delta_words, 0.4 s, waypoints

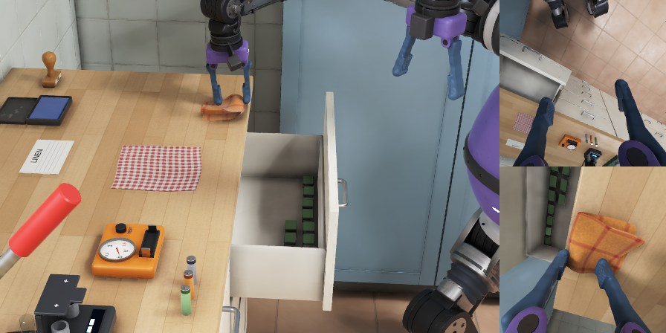R -33 821 1625, 9 100 0, -99 9 6, 45. L 296 592 1237, 0 100 0, 66 0 -75, 100. Camera 1103, 0 52 85, 100 -1 0

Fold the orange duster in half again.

R left 6 down 1 away 1 tipright 1 close 14
